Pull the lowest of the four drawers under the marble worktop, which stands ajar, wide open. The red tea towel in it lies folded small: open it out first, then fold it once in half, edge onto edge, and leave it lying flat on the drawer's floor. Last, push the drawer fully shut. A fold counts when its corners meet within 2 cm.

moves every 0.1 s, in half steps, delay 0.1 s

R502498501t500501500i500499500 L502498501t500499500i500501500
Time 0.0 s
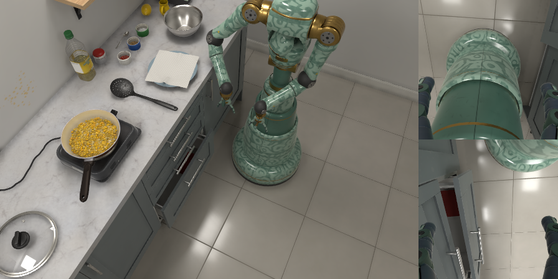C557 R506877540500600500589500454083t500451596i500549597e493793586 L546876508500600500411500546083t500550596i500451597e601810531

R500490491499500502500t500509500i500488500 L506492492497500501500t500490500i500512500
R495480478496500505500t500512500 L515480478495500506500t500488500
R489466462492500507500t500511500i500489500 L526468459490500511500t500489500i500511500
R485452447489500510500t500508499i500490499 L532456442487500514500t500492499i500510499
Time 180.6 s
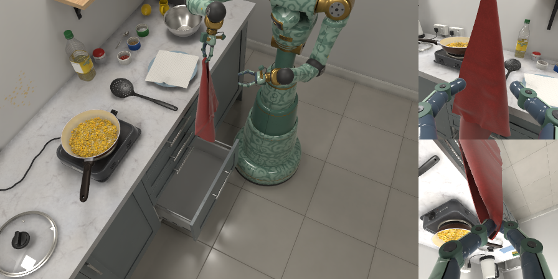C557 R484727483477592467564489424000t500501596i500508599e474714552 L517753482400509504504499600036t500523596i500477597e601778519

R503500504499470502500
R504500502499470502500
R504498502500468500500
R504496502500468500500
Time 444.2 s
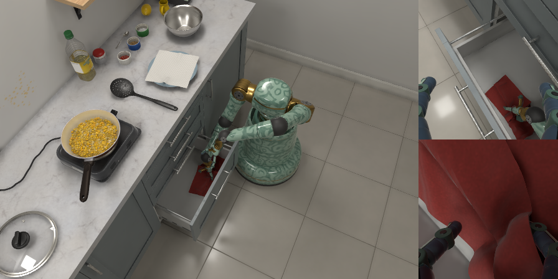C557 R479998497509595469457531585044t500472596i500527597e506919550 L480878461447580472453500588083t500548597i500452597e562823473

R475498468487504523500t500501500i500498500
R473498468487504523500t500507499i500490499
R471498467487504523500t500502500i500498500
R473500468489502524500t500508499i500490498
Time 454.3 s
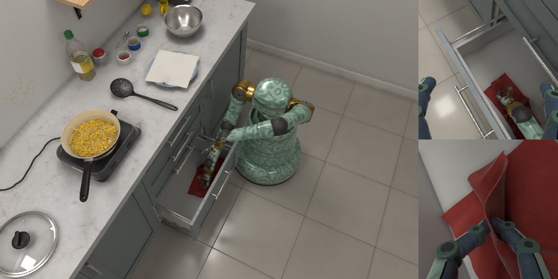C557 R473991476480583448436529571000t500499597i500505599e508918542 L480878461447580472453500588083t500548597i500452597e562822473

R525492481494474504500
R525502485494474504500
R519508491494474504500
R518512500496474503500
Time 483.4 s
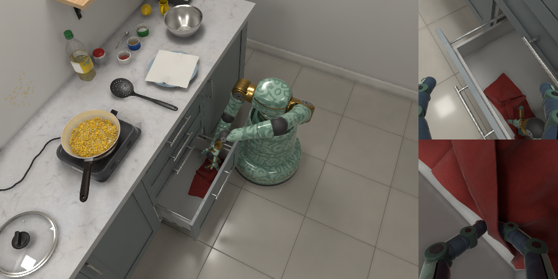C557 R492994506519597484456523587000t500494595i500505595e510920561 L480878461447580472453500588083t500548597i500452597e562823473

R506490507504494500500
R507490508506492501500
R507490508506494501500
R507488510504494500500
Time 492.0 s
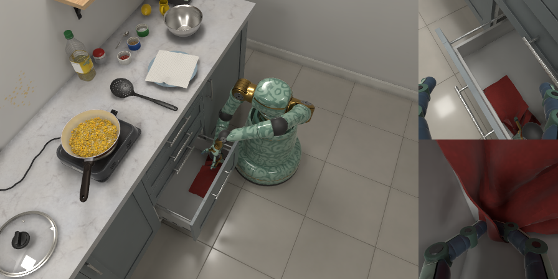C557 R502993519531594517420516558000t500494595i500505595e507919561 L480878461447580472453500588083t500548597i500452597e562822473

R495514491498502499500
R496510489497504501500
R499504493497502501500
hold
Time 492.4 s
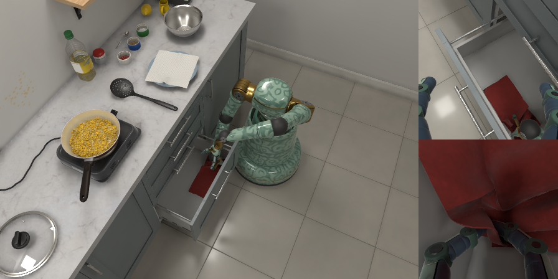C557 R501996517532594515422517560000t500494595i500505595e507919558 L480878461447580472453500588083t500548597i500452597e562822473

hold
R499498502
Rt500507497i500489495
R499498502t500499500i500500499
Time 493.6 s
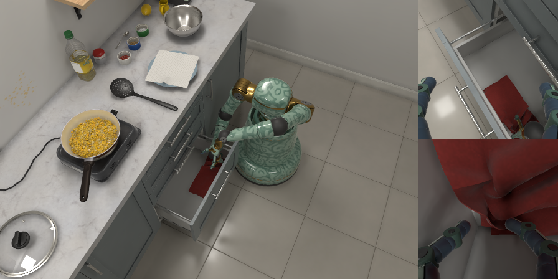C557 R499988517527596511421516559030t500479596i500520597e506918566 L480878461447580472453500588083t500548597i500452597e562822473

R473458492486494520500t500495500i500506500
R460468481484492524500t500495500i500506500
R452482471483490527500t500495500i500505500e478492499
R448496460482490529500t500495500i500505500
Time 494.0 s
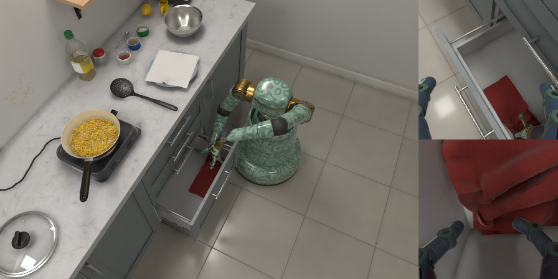C557 R491981513510599501415508553042t500473596i500526597e503916569 L480878461447580472453500588083t500548597i500452597e562823473

R449508454481492526500t500495500i500505500
R453520449482492520500t500495500i500506500
R459530450483492517500t500495500i500506500
R468536454485496513500t500495500i500505500
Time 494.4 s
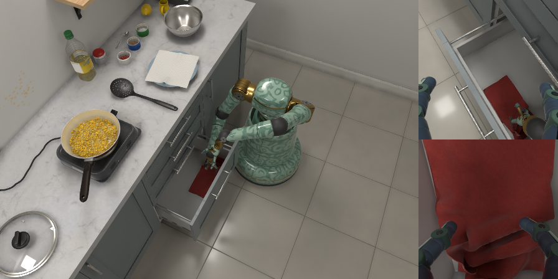C557 R480986502494599488412501547054t500467597i500532597e501917562 L480878461447580472453500588083t500548597i500452597e562823473

R478538463487498509500t500495500i500505500
R485534475490500507500t500496500i500504500
R492528485494500504500
R497516492
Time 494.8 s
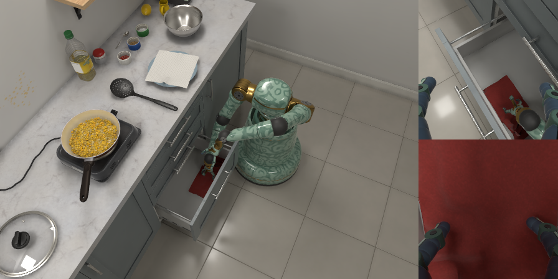C557 R476994495490598481411500546064t500462597i500537597e502917553 L480878461447580472453500588083t500548597i500452597e562822473

hold
hold
hold
R502508501t500499500i500502500
R500518500t500498500
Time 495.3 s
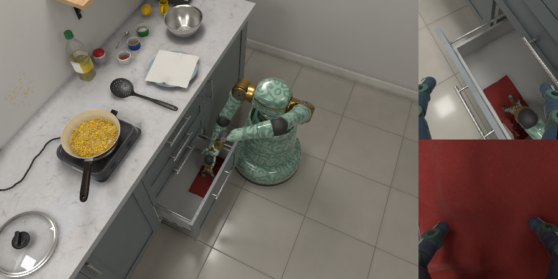C557 R476995495490597480411500546065t500462597i500538597e503917551 L480878461447580472453500588083t500548597i500452597e562822473

R500520500
R502518501i500501500
R502514501
R501510498t500499500i500501500
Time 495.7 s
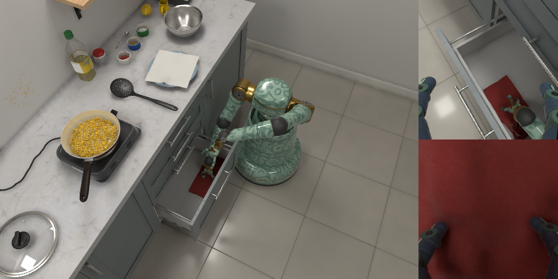C557 R476999495490597480411500546069t500460597i500539597e503917547 L480878461447580472453500588083t500548597i500452597e562822473

R500506500
R500502500t500498500i500502500
R497500496496500503500i500502500
R494500493494500504500t500498500i500503500
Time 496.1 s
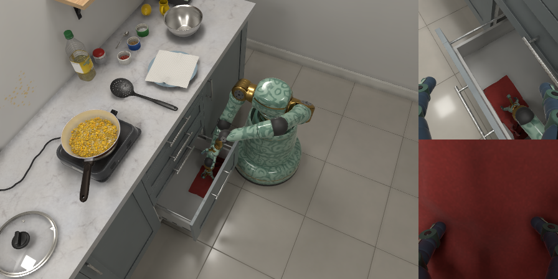C557 R476999495489597480411500546071t500459597i500540597e503917545 L480878461447580472453500588083t500548597i500452597e562823473

R492500489491500505500t500498500
R489500486489500506500t500497499i500503499
R488500483489500506500i500503499
R486500482489500506500t500496499i500505499
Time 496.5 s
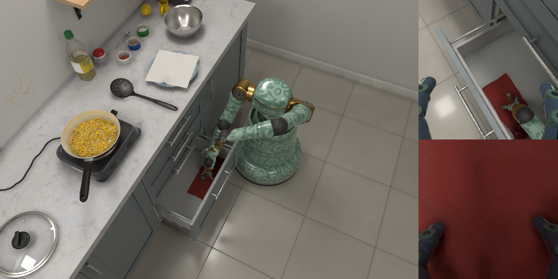C557 R473999492486595473411500546073t500458596i500541597e503917543 L480878461447580472453500588083t500548597i500452597e562823473

R487500481486500507500
R488500483486500507500t500496500i500505500
R488500483489500506500
R490498484489500506500t500497500i500503500
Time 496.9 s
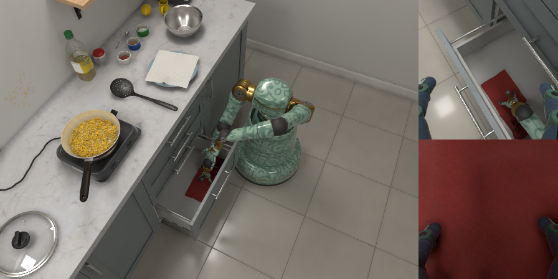C557 R470999487482591464411500546080t500455596i500546596e503915537 L480878461447580472453500588083t500548597i500452597e562823473

R493500488491500505500
R493498492494500504500t500496499
R497496496496500503500
R502492501t500495499i500505499
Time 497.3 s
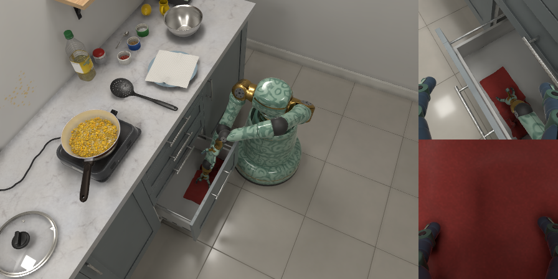C557 R468999484478588459411500546080t500454596i500545597e502913531 L480878461447580472453500588083t500548597i500452597e562823473

R504482502
R505470504t500501500i500500501e495516562
R508464515506500496500t500510503i500488503e494512565
R518468528515500492500t500515503i500480504
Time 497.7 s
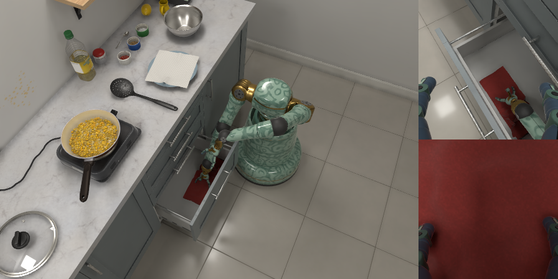C557 R468997485479589459411500546083t500451596i500549597e501916544 L480878461447580472453500588083t500548597i500452597e562822473

R523478541523500489500t500505500i500496499
R524490547526500486500i500501498
R519496531518500491500t500499500i500500499
Rt500499500i500503499
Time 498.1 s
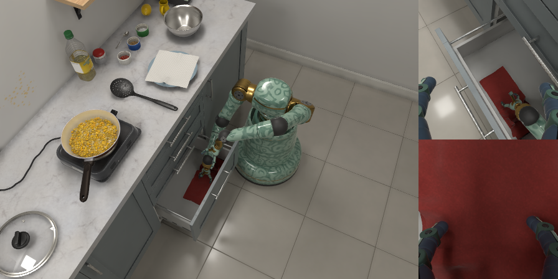C557 R473994494487596474411500546069t500459597i500539598e501917552 L480878461447580472453500588083t500548597i500452597e562822473

Rt500499499
Rt500499499
hold
hold
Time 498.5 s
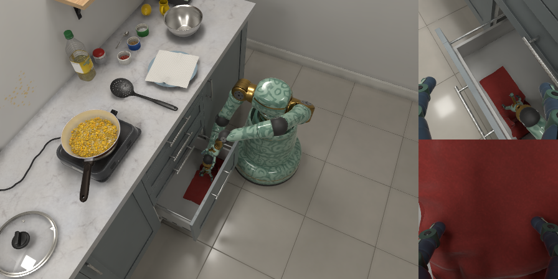C557 R473994494487596475411500546072t500458596i500541597e501917552 L480878461447580472453500588083t500548597i500452597e562822473

R498512495497500501500
R495526487494500504500t500499500
R498524490
R501516498i500501500
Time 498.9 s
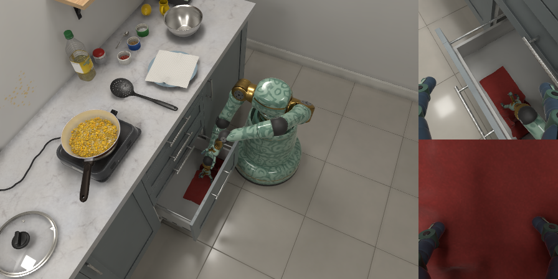C557 R472998492486595473411500546073t500458596i500541597e502917547 L480878461447580472453500588083t500548597i500452597e562822473

R500512500
R502508501i500501500
R502504501
Rt500499500i500501500
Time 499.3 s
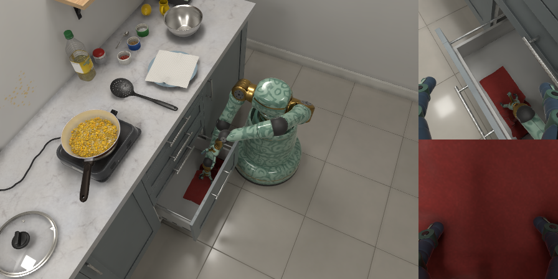C557 R472999492486595473411500546074t500457596i500543597e502916543 L480878461447580472453500588083t500548597i500452597e562822473

R499500497497500501500i500501500
R494500493494500504500t500498500i500502500
R492500489491500505500t500498500i500502500
R492500489489500504500t500497500i500503500
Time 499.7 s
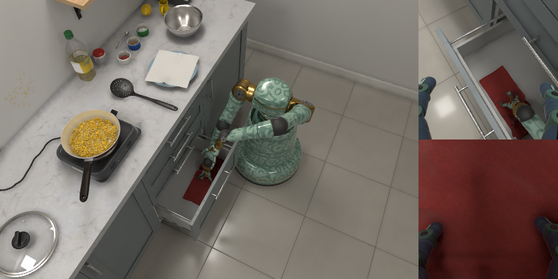C557 R471999490484594469411500546076t500456596i500543597e502916542 L480878461447580472453500588083t500548597i500452597e562823473

R491500487489500504500
R492500485489500506500t500497500i500504500
R492500485489500506500t500497500
R493500488491500505500t500496499i500504499
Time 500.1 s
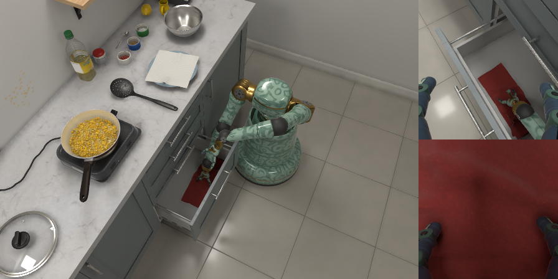C557 R468999487480590461411500546079t500455597i500545597e502914537 L480878461447580472453500588083t500548597i500452597e562823473

R496500489492500503500t500495499i500504499
R497500492492500503500t500494499i500506499e499482455
R499496497t500494498e500492482
R501492503t500495498i500505499e499508526
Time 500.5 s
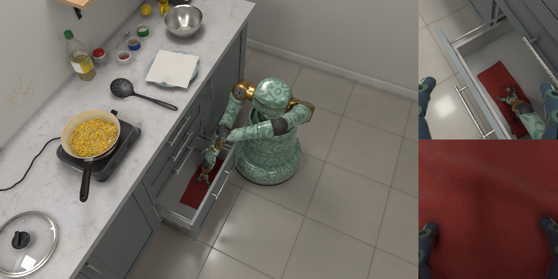C557 R467999484478587457411500546083t500452597i500547597e502912530 L480878461447580472453500588083t500548597i500452597e562823473

R503482504e493520561
R505470504501500498500t500503501i500498500e494518570
R510464516509500495500t500508503i500491503e495514568
R517466530517500492500t500514504i500481505e493508561
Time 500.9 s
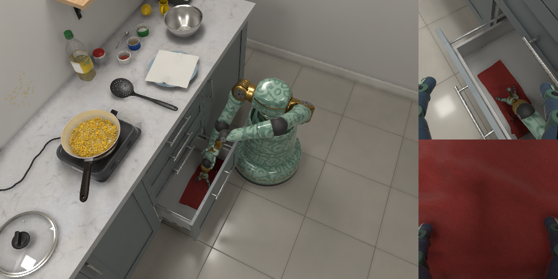C557 R468996486479589459411500546083t500452596i500548597e500916544 L480878461447580472453500588083t500548597i500452597e562822473

R524478542523500489500t500505500i500495500
R527490546526500486500
R517496530520500490500t500499498i500504497
Rt500501500i500499500
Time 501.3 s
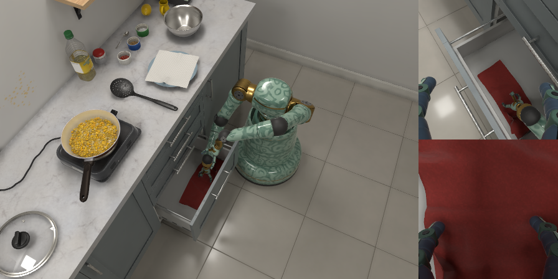C557 R472994494487596475411500546073t500458597i500541597e499916552 L480878461447580472453500588083t500548597i500452597e562822473

R502496501t500509501i500486501
Rt500500499i500500499
Rt500498499i500503499
R501500498497500501500
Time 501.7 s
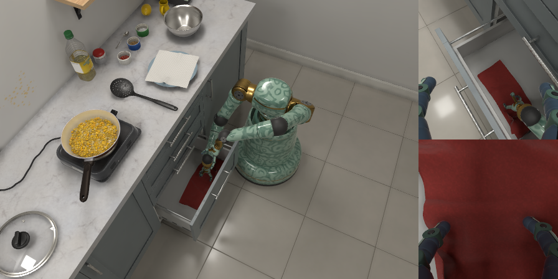C557 R472994495487596476411500546066t500460596i500537597e499916552 L480878461447580472453500588083t500548597i500452597e562822473

R501512485492500503500t500498500
R500524471488500507500
R501524474489500506500i500501500
R503518484494500504500t500499500i500501500
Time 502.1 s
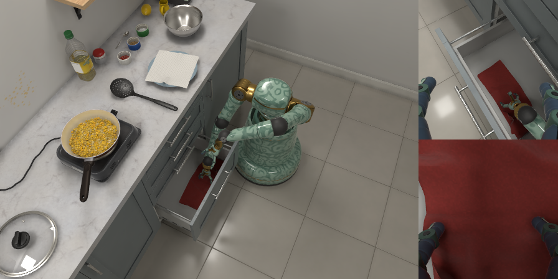C557 R472998490484594469411500546072t500458596i500541597e501916546 L480878461447580472453500588083t500548597i500452597e562822473

R503514493i500501500
R501508498i500501500
R500502500
R501500503t500499500i500502500
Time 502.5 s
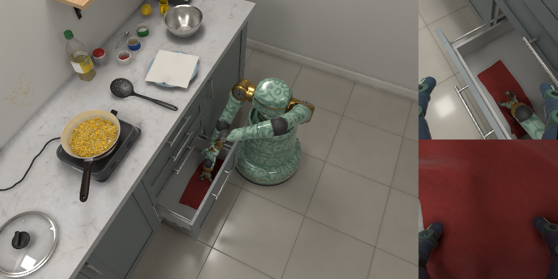C557 R472999489484593468411500546074t500457596i500542597e502916541 L480878461447580472453500588083t500548597i500452597e562822473

R498500499496500503500
R493500497494500504500t500498500i500503500
R490500493492500503500
R488500492491500505500t500498500i500504499
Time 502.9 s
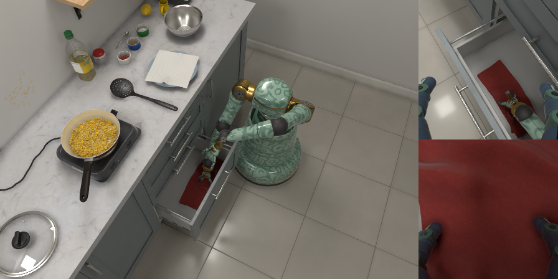C557 R470999487482592464411500546076t500456596i500542597e502915539 L480878461447580472453500588083t500548597i500452597e562823473

R488500492491500505500i500505499
R488500492489500504500t500497500i500506499
R492500494490498502500t500497500i500507499
R495498497494500504500t500496500i500508499e500484458
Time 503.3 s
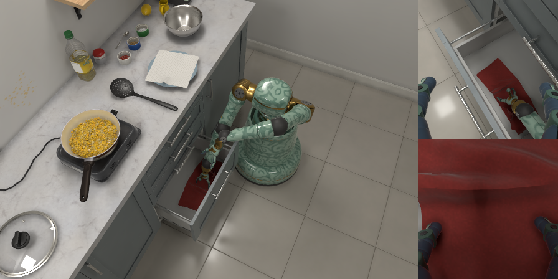C557 R467999485479588458411501546077t500456597i500543597e501913533 L480878461447580472453500588083t500548597i500452597e562823473

R496496498t500495499e501494485
R500494500t500494499i500508498e498510523
R504482502t500496499e493518558
R506468505501500498500t500503500i500496500
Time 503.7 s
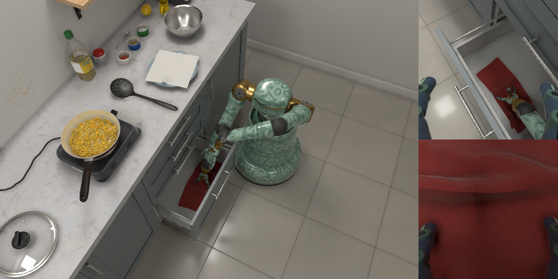C557 R466999484478588457411500546083t500450596i500551596e500914536 L480878461447580472453500588083t500548597i500452597e562823473

R511456514506506492500t500506500i500493501
R515450525513514486500t500508500i500488501
R525452536517518482500i500494500
R535458543517520477500t500509500i500494500
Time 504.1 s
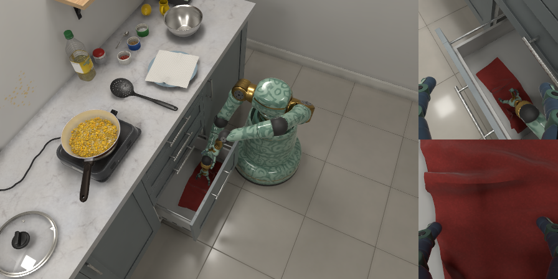C557 R470991490483593466416504554073t500458596i500541597e499916553 L480878461447580472453500588083t500548597i500452597e562822473

R542470546517522477500t500508500i500495500
R547480546519522478500t500509500i500495500
R547490546520522476500t500506500i500495500
R546496544521522474500t500506500i500490500
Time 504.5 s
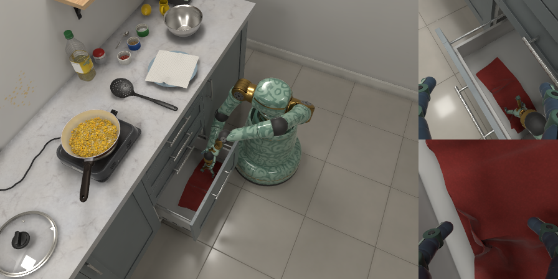C557 R479986500496598482427509568058t500467596i500536597e501917562 L480878461447580472453500588083t500548597i500452597e562822473

R546502539520520476500t500505500i500495500
R543506536520520476500t500506500i500490500
R540508532521522479500t500506500i500495500
R534510527520524481500t500506500i500490500
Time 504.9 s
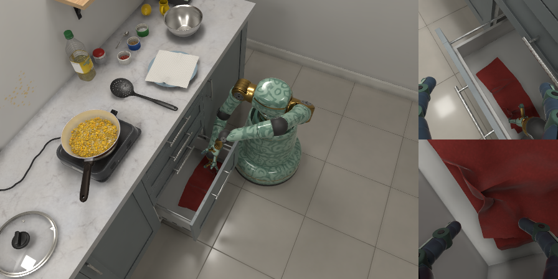C557 R489988509511599497441509580042t500474596i500527597e504918563 L480878461447580472453500588083t500548597i500452597e562823473

R530514521521524483500t500505500i500495500
R525514516522522486500t500505500i500494500
R522512515521522488500t500505500i500495500
R518512513520524490500t500505500i500495500
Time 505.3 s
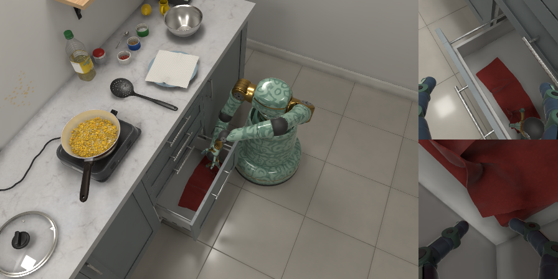C557 R494991513523597510457501590030t500480596i500521597e507919560 L480878461447580472453500588083t500548597i500452597e562823473

R514510509519522493500t500505500i500495500
R508508506517518497500t500502500i500497500
R505504503512512499500t500505499i500492498
Rt500501500i500498500
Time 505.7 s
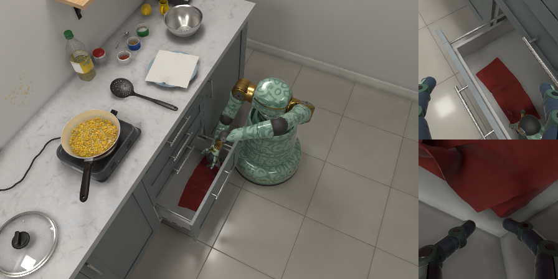C557 R497993514528594518469491595020t500485596i500516597e508919556 L480878461447580472453500588083t500548597i500452597e562823473

Rt500505499i500493498
Rt500499501i500501501
R502500501502498501500t500500501i500500501
R505506503512500503500
R509512504523500507500t500501500i500499500
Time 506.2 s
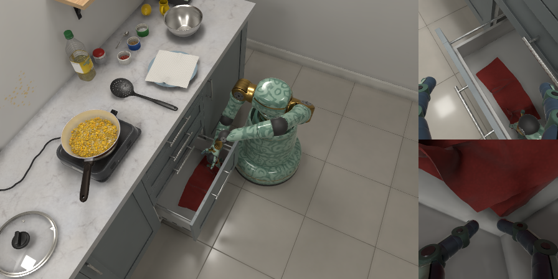C557 R497994515528594520469489594016t500486597i500513597e508919554 L480878461447580472453500588083t500548597i500452597e562823473

R509516504526500506500i500499500
R509520504522500504500
R505518503514500502500
R504514502507498499500
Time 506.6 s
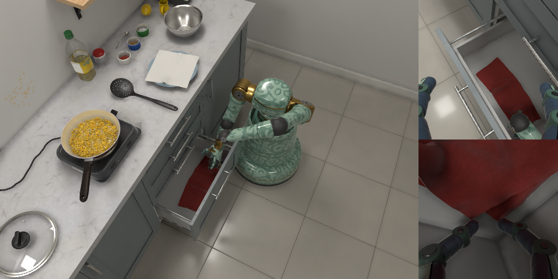C557 R499998516525590536470472591014t500487597i500512597e508919544 L480878461447580472453500588083t500548597i500452597e562823473

R502510501
R502506501
R502502501
hold
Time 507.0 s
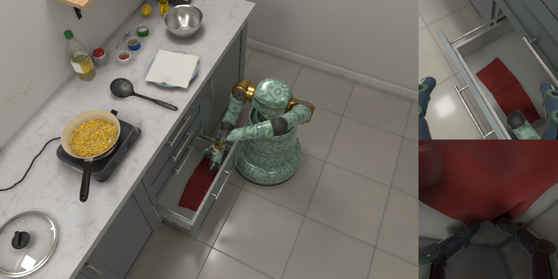C557 R499999516525589538469470590012t500489596i500512597e508918540 L480878461447580472453500588083t500548597i500452597e562822473

R502500505502500501500
R504500511t500497501
R506500516503500499500
R509500519t500496502
